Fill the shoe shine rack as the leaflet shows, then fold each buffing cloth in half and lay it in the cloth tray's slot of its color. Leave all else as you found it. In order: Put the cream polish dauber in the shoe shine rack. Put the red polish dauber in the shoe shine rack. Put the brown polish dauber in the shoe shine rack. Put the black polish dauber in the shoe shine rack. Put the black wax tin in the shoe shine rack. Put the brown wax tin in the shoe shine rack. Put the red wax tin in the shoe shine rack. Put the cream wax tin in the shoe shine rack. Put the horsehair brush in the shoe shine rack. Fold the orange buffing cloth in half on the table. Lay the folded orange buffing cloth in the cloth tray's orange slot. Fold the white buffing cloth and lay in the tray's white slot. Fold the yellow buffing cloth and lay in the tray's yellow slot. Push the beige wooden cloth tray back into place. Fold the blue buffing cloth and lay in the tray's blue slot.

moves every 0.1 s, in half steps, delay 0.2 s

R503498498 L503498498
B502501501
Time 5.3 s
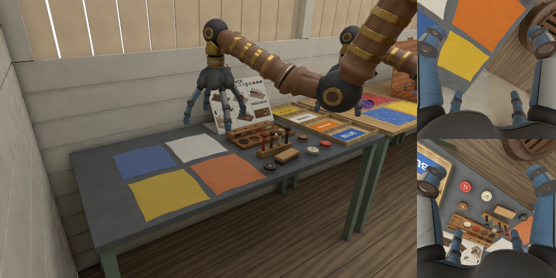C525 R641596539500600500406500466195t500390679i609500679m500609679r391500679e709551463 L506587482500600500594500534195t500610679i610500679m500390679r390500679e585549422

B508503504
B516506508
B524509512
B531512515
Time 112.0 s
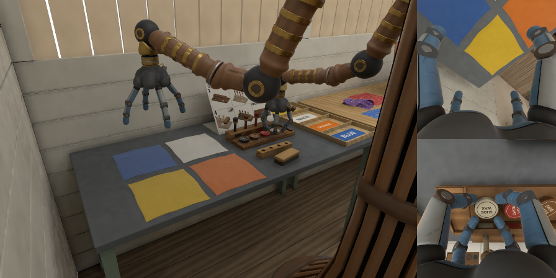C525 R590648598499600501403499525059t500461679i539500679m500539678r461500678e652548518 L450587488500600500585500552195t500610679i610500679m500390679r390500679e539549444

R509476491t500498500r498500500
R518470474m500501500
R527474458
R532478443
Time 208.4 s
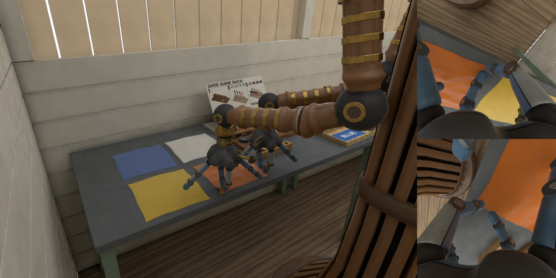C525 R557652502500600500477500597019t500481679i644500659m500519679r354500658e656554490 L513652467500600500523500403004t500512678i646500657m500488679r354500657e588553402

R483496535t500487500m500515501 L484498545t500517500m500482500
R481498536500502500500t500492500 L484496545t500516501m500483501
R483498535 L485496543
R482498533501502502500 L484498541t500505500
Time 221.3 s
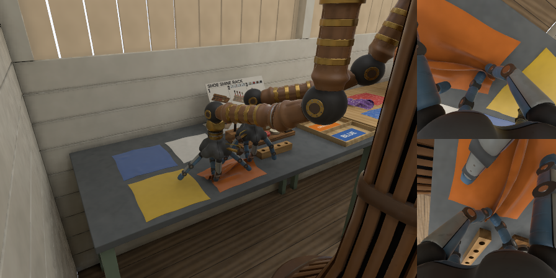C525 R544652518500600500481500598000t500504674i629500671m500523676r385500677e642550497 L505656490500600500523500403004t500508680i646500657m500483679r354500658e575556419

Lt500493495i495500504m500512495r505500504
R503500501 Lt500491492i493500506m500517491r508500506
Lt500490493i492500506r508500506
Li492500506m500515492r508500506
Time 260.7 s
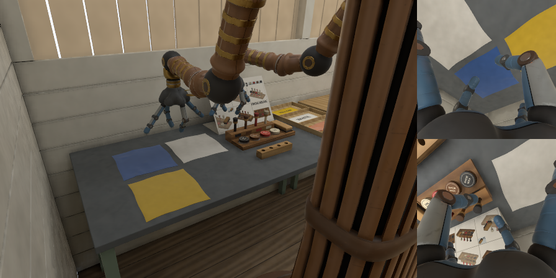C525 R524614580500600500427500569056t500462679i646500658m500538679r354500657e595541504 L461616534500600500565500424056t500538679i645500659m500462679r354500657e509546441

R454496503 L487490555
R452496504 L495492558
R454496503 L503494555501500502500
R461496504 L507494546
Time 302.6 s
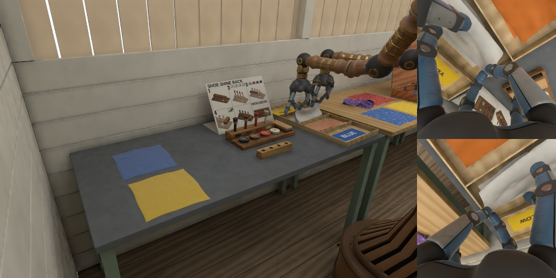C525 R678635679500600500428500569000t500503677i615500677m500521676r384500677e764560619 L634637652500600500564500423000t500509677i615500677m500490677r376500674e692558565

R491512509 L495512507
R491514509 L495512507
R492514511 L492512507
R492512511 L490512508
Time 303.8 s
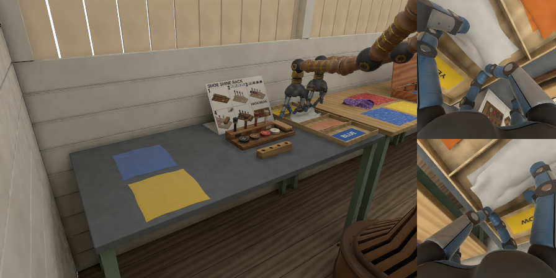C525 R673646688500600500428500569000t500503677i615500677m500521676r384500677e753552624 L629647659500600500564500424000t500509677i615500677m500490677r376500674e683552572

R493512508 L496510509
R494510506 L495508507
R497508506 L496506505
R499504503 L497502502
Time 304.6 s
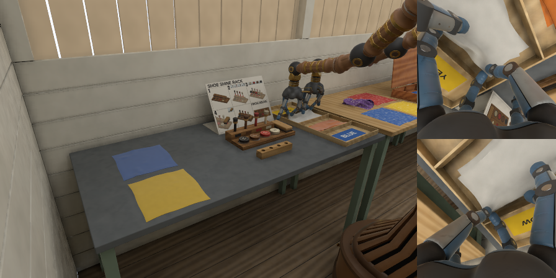C525 R670650691500600500428500569000t500503677i615500677m500521676r384500677e746547626 L627650662500600500564500423000t500509677i615500677m500490677r377500674e677548575

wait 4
R504496495
hold
hold
hold
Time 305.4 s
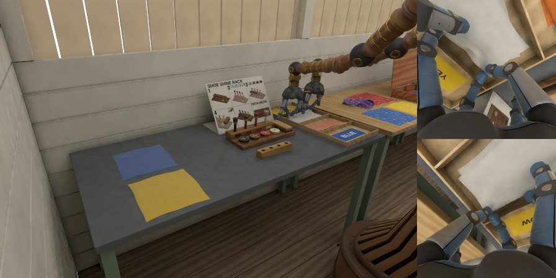C525 R671650691500600500428500569000t500503677i615500677m500521676r384500677e747547626 L627650662500600500564500423000t500509677i615500677m500490677r377500674e677548575

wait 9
R499496498t500501499i504500498m500496498r496500498 L500498500t500497497i504500498m500505496r490500494
R497496502t500485503i516500491m500503500r484500491 L498498505t500509500i515500492m500493500r491500494
R496496505t500469503i522500487m500511503r476500485 L495496507t500521501i523500487m500480502r484500489
R497496506t500467502i524500484m500514504r479500487 L493496508t500523502i521500487m500477503r481500485
R497494506t500478500i517500487r486500490 L492496511i515500489m500482503
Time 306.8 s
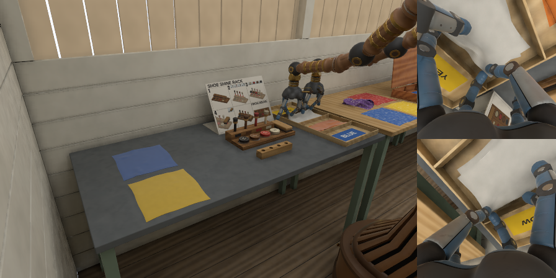C525 R670650692500600500428500569006t500495679i624500672m500521675r375500672e744545626 L627650664500600500564500424006t500514677i624500672m500488675r372500671e675546576

R497492506t500490499r491500493 L492494511t500506501i509500492
R498492505m499508502 L493492508i506500495m500492502
R497490504m499508503 L494490506m500492502r498500498
R499484498i501500500m499506502 L498482501m500498501
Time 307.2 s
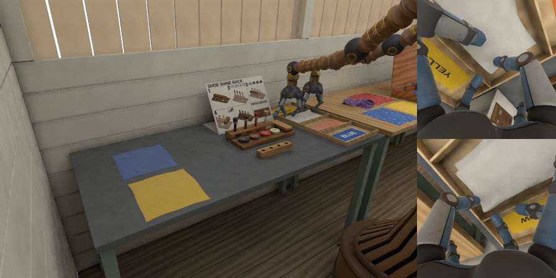C525 R669650694500600500428500569043t500467679i645500658m501530677r357500661e741542627 L625650667500600500564500423045t500534679i644500659m500469678r355500659e669541579

R501472497m500501501 L499472498
R504464495m500498500 L502466495
R505458493 L504458495r497500497
R505454493m500498499 L502454492
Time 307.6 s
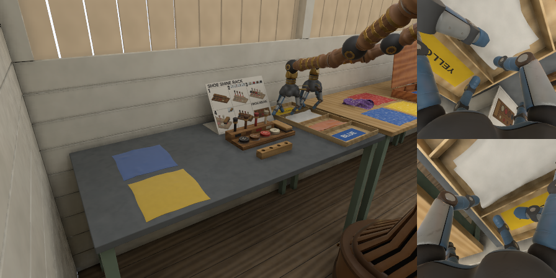C525 R668646695500600500428500569050t500466679i647500657m500536680r354500658e744543628 L624646668500600500564500423049t500534679i646500657m500465679r356500660e671541579

R506452494 L501452490e519496505
R507454492 L503454489
R508458489 L505456493
R506466485 L506466490
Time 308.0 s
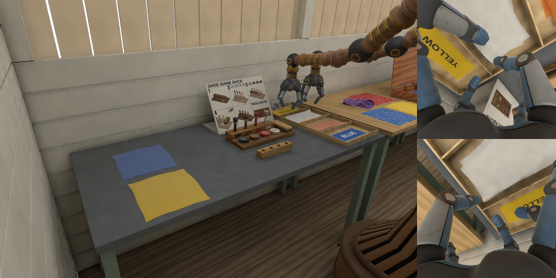C525 R669636694500600500428499569048t500466679i646500657m500534679r354500658e750547628 L624636667500600501564500423049t500534679i646500657m500466679r356500660e679544578

R506476485 L505476488
R504486491 L504488491
L502494495
hold
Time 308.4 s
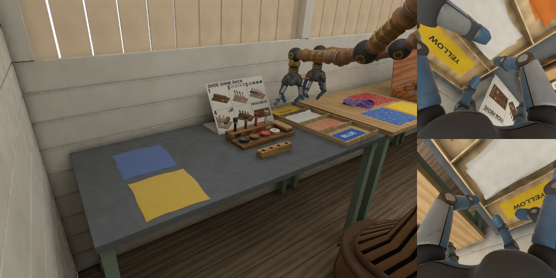C525 R670630692500600500428500569048t500466679i646500657m500533679r354500658e753549628 L625630666500600500564500423049t500534679i646500657m500466679r356500660e682545578

hold
hold
hold
R499496498
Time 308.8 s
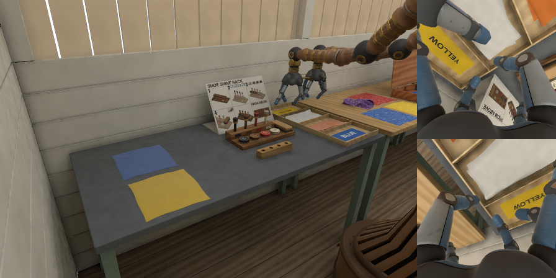C525 R670630692500600500428500569048t500466679i646500657m500533679r354500658e753549628 L626629666500600500564500424049t500534679i646500657m500466679r356500660e682545578

hold
R498498497
hold
hold
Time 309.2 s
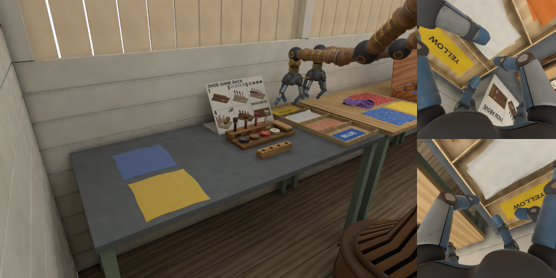C525 R670630692500600500428500569048t500466679i646500657m500534679r354500658e753549628 L626629666500600500564500423049t500534679i646500657m500466679r356500660e682545578

hold
R502496487t500496500m500504500 L502498487t500504500m500497500
R503496477e506504499 L502498476
R505496463e514514492 L505496463
R506496449e515522482 L507496450
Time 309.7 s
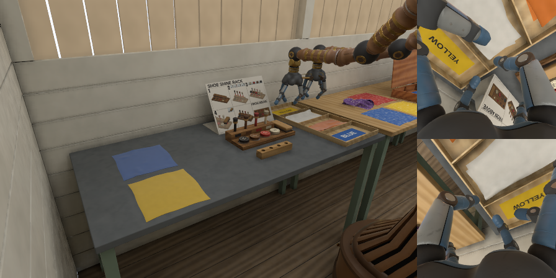C525 R670629690500600500428500569053t500463679i646500657m500536679r354500658e754550627 L626629663500600500564500423053t500537679i646500657m500464679r356500660e684547576

R508500436e518530474 L509498438
R507500430 L508500432
R507500427 L507500430
R507500427 L507498430
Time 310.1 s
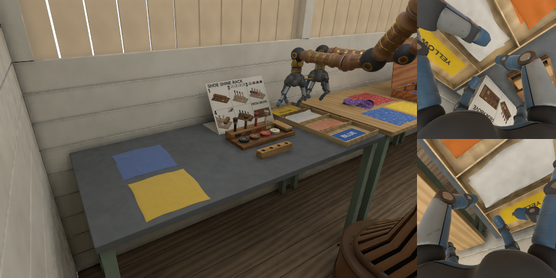C525 R672629677499600500428499569055t500462679i646500657m500537679r354500658e761558621 L627629651500600501564501423055t500538679i646500657m500463679r356500660e691557567

R508500429 L506500428
R507498430 L506500428e514530455
R507498430 L506502428e512528456
R507500430 L506504428
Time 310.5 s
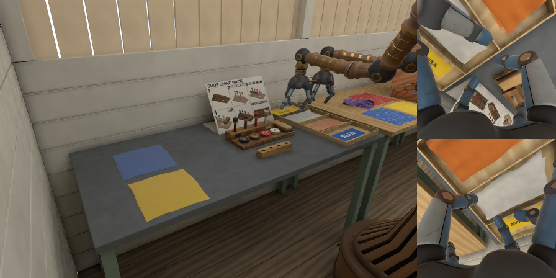C525 R673629664499600500428499569055t500462679i646500657m500537679r354500658e765566612 L628629638500600501564501424055t500538679i646500657m500463679r356500660e695566554

R506504428 L504506429
R503506427 L500508431
R502510430 L500510431
R501512433 L501512433
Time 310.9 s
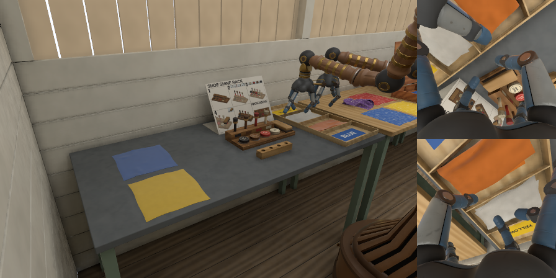C525 R674629648499600500428499569055t500462679i646500657m500537679r354500658e769572602 L630629623500600501564501423055t500538679i646500657m500463679r356500660e697574541

R501512433e508516470 L499514432
R500514431e508514470 L496516431
R501516433 L498516430
R500516431 L498518430
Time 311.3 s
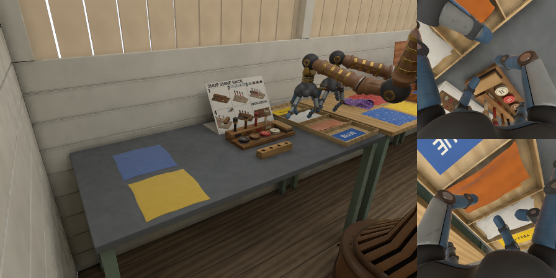C525 R674633631500600500428500569055t500462679i646500657m500537679r354500658e771577593 L629633606500600500564501423055t500538679i646500657m500463679r356500660e694580525

R501516433 L498518430
R500516434 L499516432
R498516435 L496514431
R498514435 L494516432
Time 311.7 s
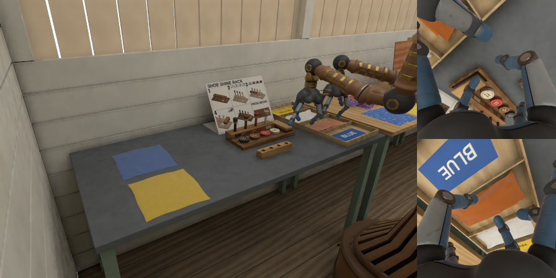C525 R674636619500600500428500569055t500462679i646500657m500537679r354500658e772580584 L629636593499600500564501424055t500538679i646500657m500463679r356500660e684585504

R497512442 L497516442
R497512454 L500514454
R500510468 L501510469
R501506481 L503506480
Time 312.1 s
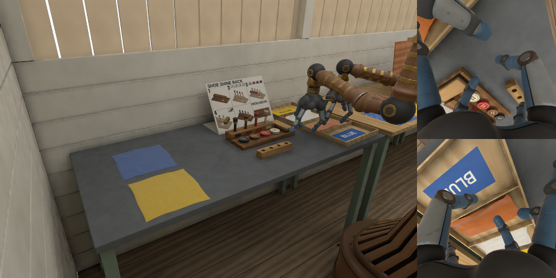C525 R673639605500600500428500569055t500462679i646500657m500537679r354500658e773582577 L627640580499600500564500423055t500538679i646500657m500463679r356500660e671584485

R502504492 L504502491
hold
hold
hold
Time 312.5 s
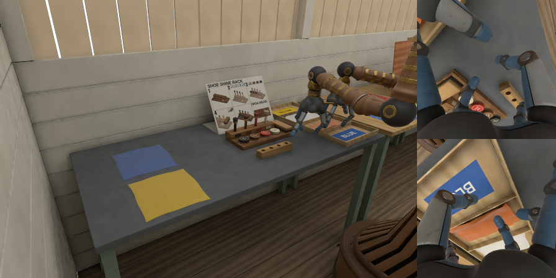C525 R673641602500600500428500569055t500462679i646500657m500537679r354500658e773582576 L627641576500600500564500423055t500538679i646500657m500463679r356500660e669584481

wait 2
R504498500 L503500501
hold
R503500501 L504498500
hold
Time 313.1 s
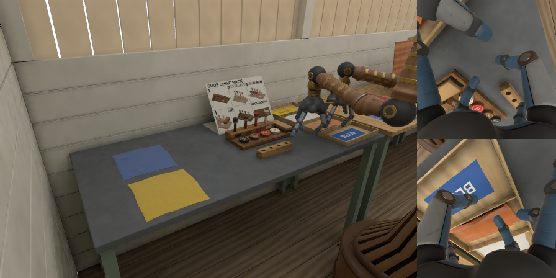C525 R673641602500600500428500569055t500462679i646500657m500537679r354500658e774582576 L627641576500600500564500424055t500538679i646500657m500463679r356500660e669584482

hold
hold
B500502500
B500506500
R502498499 B500511500
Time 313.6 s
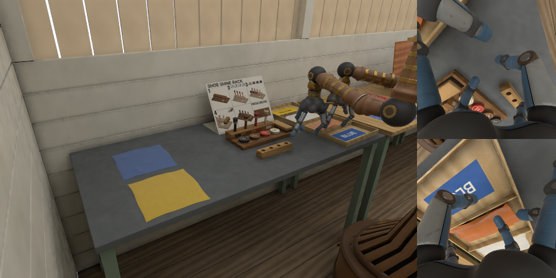C525 R673641602500600500428500569055t500462679i646500657m500537679r354500658e773582576 L627641576500600500564500424055t500538679i646500657m500463679r356500660e669584481

B500515500
B501519500
B501523500
B500527500
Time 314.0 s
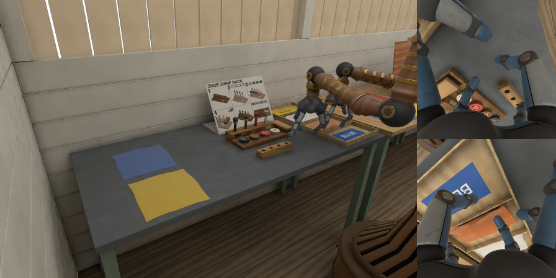C525 R669641599500600500428500569055t500462679i646500657m500537679r354500658e768582573 L623641574500600500564500424055t500538679i646500657m500463679r356500660e663584478

B500531500
B501535500
B501538500
B501541500
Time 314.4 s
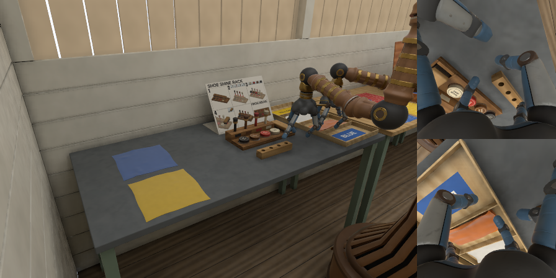C525 R656641592500600500428500569055t500462679i646500657m500537679r354500658e756582566 L610641567500600500564500424055t500538679i646500657m500463679r356500660e652584472

B501545500
B501548499
B501551499
B501553500
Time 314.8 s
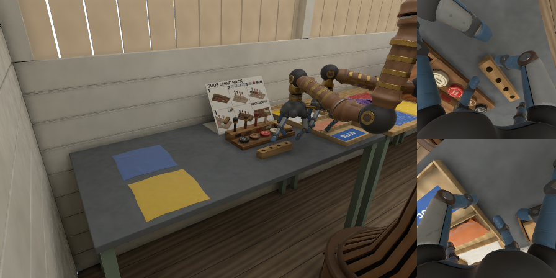C525 R639641583500600500428500569055t500462679i646500657m500537679r354500658e739582556 L593641557500600500564500423055t500538679i646500657m500463679r356500660e635584462

B501556500
B501558500
B501560500
B501561500
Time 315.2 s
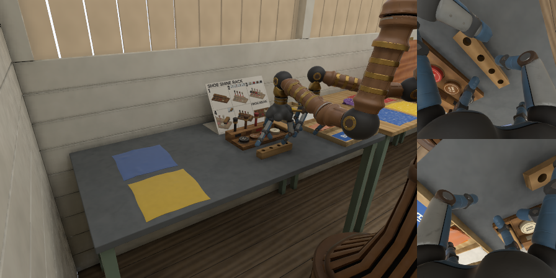C525 R618641570500600500428500569055t500462679i646500657m500537679r354500658e718582544 L572641545500600500564500423055t500538679i646500657m500463679r356500660e613584450

B501563500
B501564500
L502498499 B501565500
B501566500
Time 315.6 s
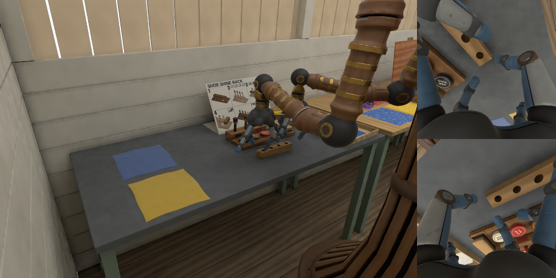C525 R597641558500600500428500569055t500462679i646500657m500537679r354500658e694582530 L551641533500600500564500423055t500538679i646500657m500463679r356500660e589584436

B501566499
B501566499
B501566500
B501565500
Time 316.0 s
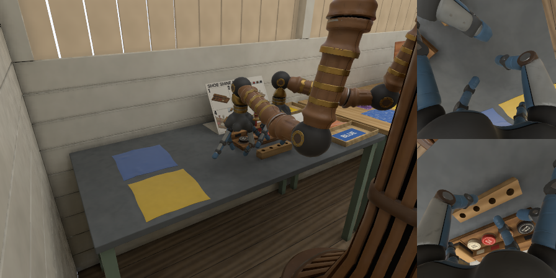C525 R568641542500600500428500569055t500462679i646500657m500537679r354500658e669582516 L523641517500600500564500423055t500538679i646500657m500463679r356500660e564584422

B501564500
B501563500
B501562500
B501560500
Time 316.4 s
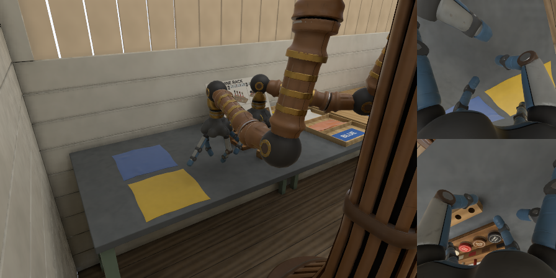C525 R547641530500600500428500569055t500462679i646500657m500537679r354500658e644582501 L501641504500600500564500423055t500538679i646500657m500463679r356500660e539584408

B501558500
B501556499
B501553499
B501551500
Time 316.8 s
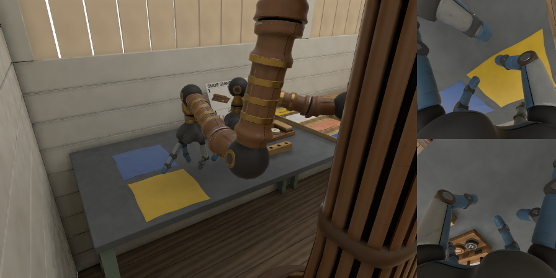C525 R524641517500600500428500569055t500462679i646500657m500537679r354500658e621582488 L478641491500600500564500423055t500538679i646500657m500463679r356500660e517584395

B501548500
B501545500
B501542500
B501539500
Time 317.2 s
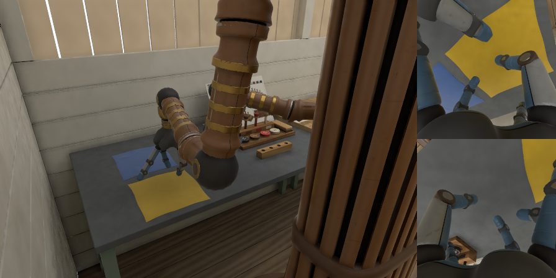C525 R503641505500600500428500569055t500462679i646500657m500537679r354500658e603582478 L457641479500600500564500423055t500538679i646500657m500463679r356500660e498584384

B501535500
B500531500
B500527500
B500523500
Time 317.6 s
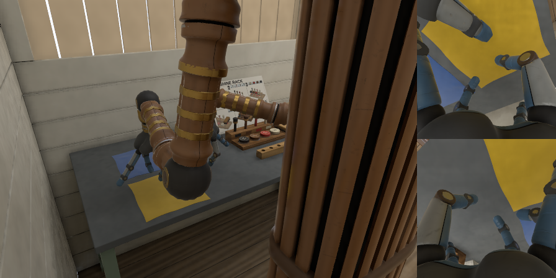C525 R490641498500600500428500569055t500462679i646500657m500537679r354500658e589582470 L444641472500600500564500423055t500538679i646500657m500463679r356500660e484584377

B501519500
B500515500
B500510500
B500506500
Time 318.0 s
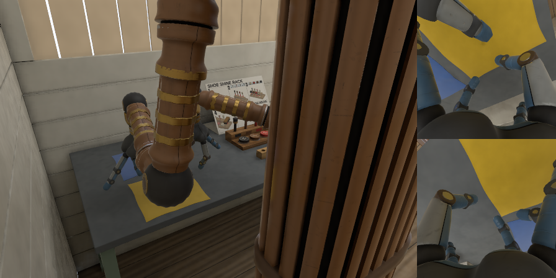C525 R482641493500600500428500569055t500462679i646500657m500537679r354500658e582582466 L436641468500600500564500423055t500538679i646500657m500463679r356500660e477584372

hold
hold
hold
hold
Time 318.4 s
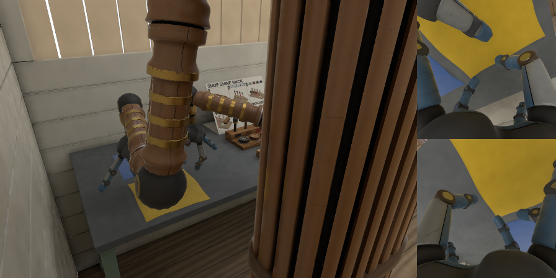C525 R480641492500600500428500569055t500462679i646500657m500537679r354500658e580582465 L434641466500600500564500423055t500538679i646500657m500463679r356500660e475584372

hold
R501502497 L503502496
R502506495 L504506495
R503512489 L504512491
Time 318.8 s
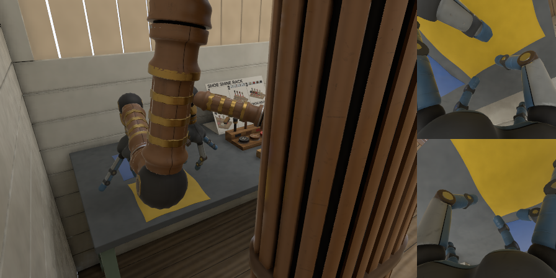C525 R480641492500600500428500569055t500462679i646500657m500537679r354500658e580582465 L434641466500600500564500423055t500538679i646500657m500463679r356500660e475584371

R502516487 L504516486
R502520487 L505520484
R503524485 L505524484
R503526485 L505526484
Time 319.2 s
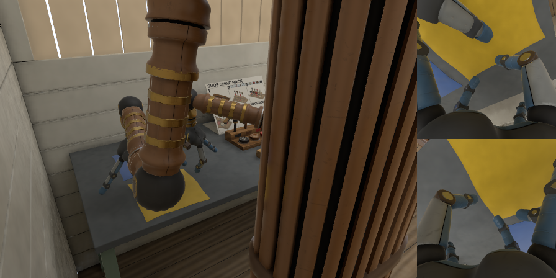C525 R480644490500600500428500569055t500462679i646500657m500537679r354500658e580583463 L435645464500600500564500423055t500538679i646500657m500463679r356500660e473583367

R504524486 L505524484
R502524487 L506524485
R502526487 L502524487
R502524492 L502522492
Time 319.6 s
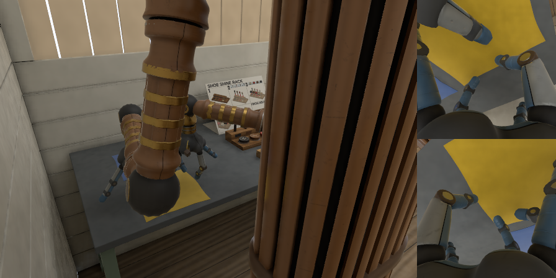C525 R480651486500600500428500569055t500462679i646500657m500537679r354500658e581583461 L435651461500600500564500423055t500538679i646500657m500463679r356500660e472582363

R503518496 L503518496
R503512496 L503510498
R503506496 L503504498
R502502499 L502502499
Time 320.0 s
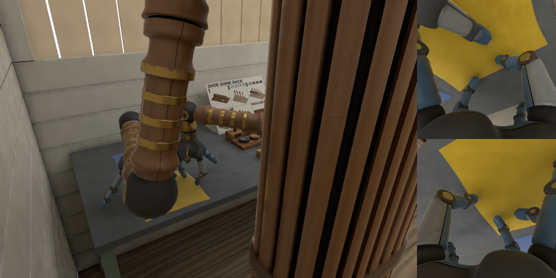C525 R480655485500600500428500569055t500462679i646500657m500537679r354500658e581583460 L435655459500600500564500423055t500538679i646500658m500463679r356500660e471582362

hold
hold
hold
hold
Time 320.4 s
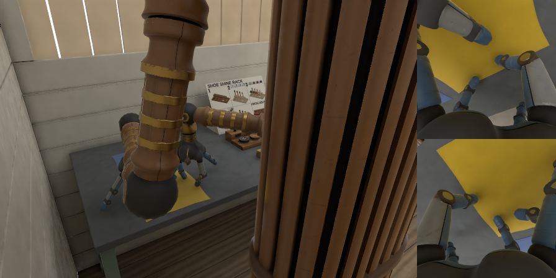C525 R480656485500600500428500569055t500462679i646500657m500537679r354500658e581583460 L435656459500600500564500423055t500538679i646500657m500463679r356500660e471582362

hold
R503500498 L503500501
R503502498
R503502501 L502500499
L503500498
R502500499
L502500499m501499500
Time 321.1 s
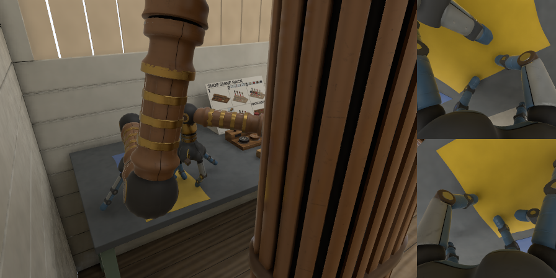C525 R480656485500600500428500569056t500462679i646500657m500537679r354500658e581583460 L435656460500600500564500423055t500538679i646500657m500463679r356500660e471582362

Lm501499499
hold
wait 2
R502500499 L502500499
Lm500500501
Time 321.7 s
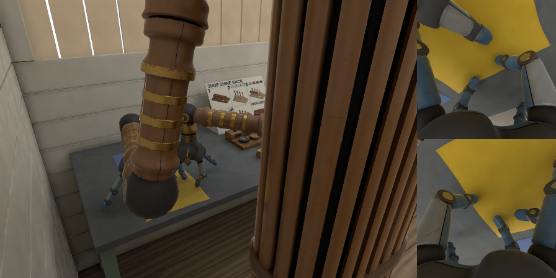C525 R480657485500600500428500569055t500462679i646500657m500537679r354500658e581583460 L435657460500600500564500423056t500538679i646500657m500462679r356500660e472582362

R502502499
L502502499
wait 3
R503500498t500505500m500495500 L505502497t500495500m500505500r498500498
R507500496 L508502493
R508500493t500505500m500495500 L508502493t500494500m500501500
R508500493t500506500m500499500 L509502491t500494500
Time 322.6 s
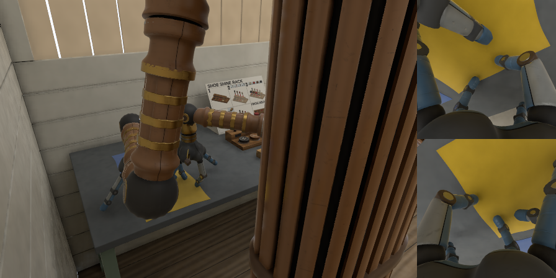C525 R480656484500600500428500569049t500466679i646500657m500535679r354500658e581583460 L435656459500600501564501423052t500534679i646500657m500462680r357500661e471582361

R509500495t500505500 L509502491t500495500
R510500494t500505500 L509502491t500494500
R509500495t500506500 L509502491t500494500m500502499
R509502495t500505500 L509502491t500494500
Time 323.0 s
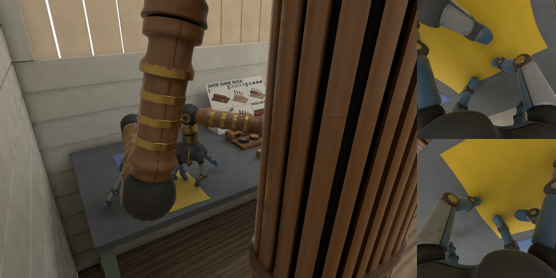C525 R481656483500600500428500569044t500473679i646500657m500536680r354500658e582584457 L436656458500600501564501423047t500527679i646500657m500460680r358500661e471581359

R508502493t500506500 L507502492t500494500
R508502493t500506499 L508500493t500495500
R510502492t500506499 L507500492t500495500
R510502492t500506500 L507502492t500494500
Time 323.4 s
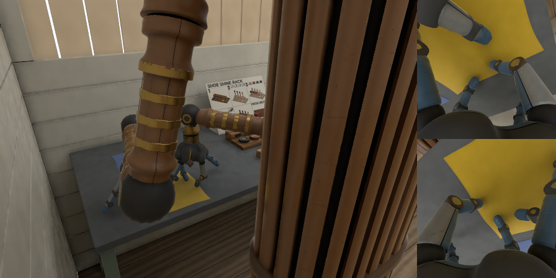C525 R482656482500600500428500569039t500478679i646500657m500537680r354500658e583584455 L438656457500600500564500423039t500520679i646500657m500461679r358500661e470581358

R509502491t500505500 L507502492t500495500
R509502491t500505500 L507502492t500494500m500501500
R510502492t500505500 L508502493t500494500
R510502492t500505500 L505502493t500495500
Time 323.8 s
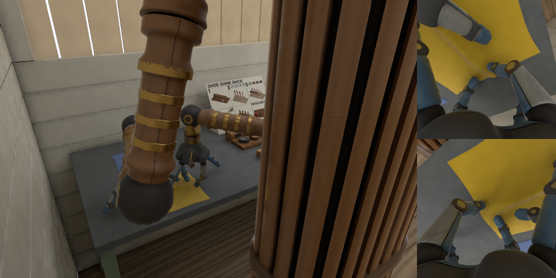C525 R484656481499600500428499569032t500486679i646500657m500538680r354500658e584585453 L439656455500600500564500423033t500513679i646500657m500460679r358500661e470581356

Rt500505500 L504502495t500494500
Rt500505500 Lt500494499
Rt500505500 Lt500497498m500504499
Rt500506500 Lt500494496i498500502m500509497r498500498
